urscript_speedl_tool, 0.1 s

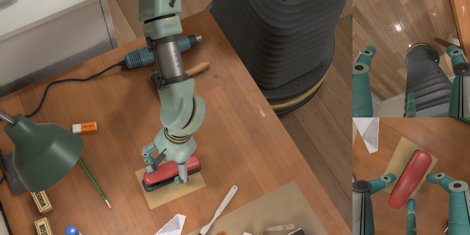R -54 1163 416, -15 98 -12, -40 5 92, 69, tips 0 -43 146, 36 22 146, -37 22 146. L 437 946 713, 0 100 0, -90 0 -44, 142, tips 0 82 147, 71 -41 147, -71 -41 147. Camera 1215, -3 91 42, 100 3 0

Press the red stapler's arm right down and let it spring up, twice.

speedl(in_tool([0.011, -0.003, -0.057, 0.00, 0.00, 0.00]), a=5) # right
rq_move(134) # right
set_thumb([0.000, 0.020, 0.000]) # right
set_index([-0.019, -0.014, 0.003]) # right
set_middle([0.020, -0.015, -0.001]) # right
speedl(in_tool([0.000, 0.000, 0.000, 0.00, 0.00, 0.00]), a=5) # left
rq_move(0) # left
set_thumb([0.000, 0.000, 0.000]) # left
set_index([0.000, 0.000, 0.000]) # left
set_middle([0.000, 0.000, 0.000]) # left
